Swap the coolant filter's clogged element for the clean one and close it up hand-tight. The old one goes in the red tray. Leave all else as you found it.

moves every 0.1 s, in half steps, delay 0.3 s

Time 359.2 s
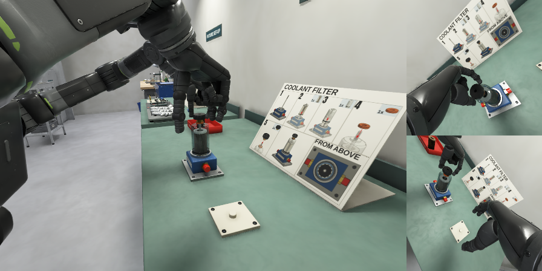C518 R498520347500600500568500573084t515497625i524596626m506596625r490540566l479539560e456504261 L497531410500600500404500471015t495474625i535433625m506456570r490459563l478459557e413502453

Lt515503499i486499500
Lt508494499i494507500
Lt503487498i500514498
Lt501484498i502516498
Lt497486498i502515497
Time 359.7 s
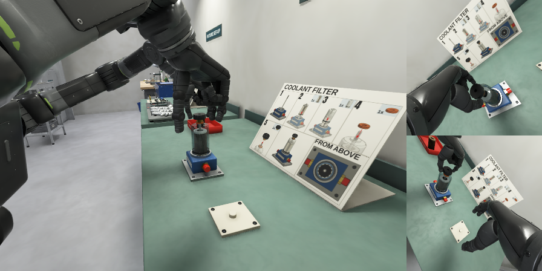C518 R498520347500600500568500573084t515497625i524596626m506596625r490540566l479539560e456504261 L497531410500600500404500472027t516482625i515425626m506456570r490459563l478459557e413502453

Lt496486498i503514497
Lt495485497i505515496
Lt494484497i506515496
Lt493483497i507516496
Lt492482498i506516497
Lt493481498i505517497
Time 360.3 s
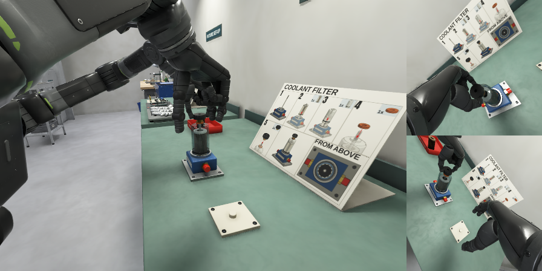C518 R498520347500600500568500573084t515497625i524596626m506596625r490540566l479539560e456504261 L497531410500600500404500471023t515480625i517428626m506456570r490459563l478459557e413502453

Lt494480498i502517497
Li500517496
Lt490495499i504502500
Lt490498499i505498500
Lt492500498i503496500
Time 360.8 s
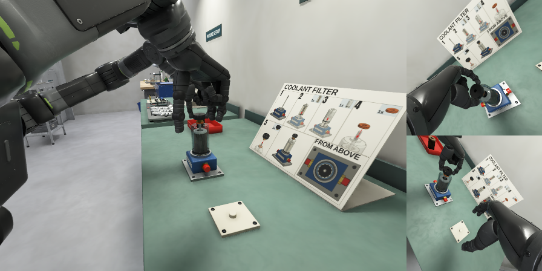C518 R498520346500600500568500573084t515497625i524596626m506596625r490540566l479539560e456504261 L497531410500600500404500471016t505476626i530434626m506456570r490459563l478459557e413501453

Lt503504499i497493500
Lt513508500i488491500
Lt519509500i481492500
Lt518505500i484496500
Lt511498499i491503499
